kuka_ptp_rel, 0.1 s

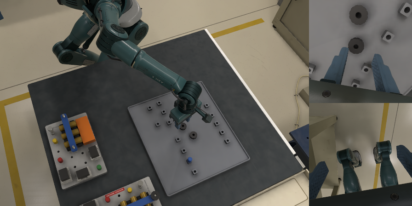R joints 104 15 -70 88 -76 114 -101, 416 -29 228, 0 0 -100, 0 -100 0, 110. L joints 128 50 89 68 56 74 -24, 92 756 62, -1 1 -100, 100 -1 -1, 39. Torso joints 165. Base. Camera 516 1039 1034, -35 -37 -86, -77 63 4

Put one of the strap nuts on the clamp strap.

L: PTP_REL {A1 -0.16, A2 0.68, A3 0.34, A4 -0.36, A5 0.06, A6 -0.36, A7 -0.14}
